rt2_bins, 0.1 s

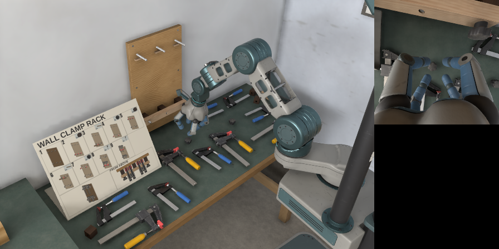R 672 180 85, 30 4 -95, -45 -88 -18, 47, tips 0 -33 157, 32 0 157, 0 33 157, -33 0 158. Base. Camera -412 940 1119, 65 -45 -61, -57 -82 0

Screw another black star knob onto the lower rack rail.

0 127 129 125 125 137 138 181 128 128 128 128 128 128 128 128 128 128 128 128 128 128 128
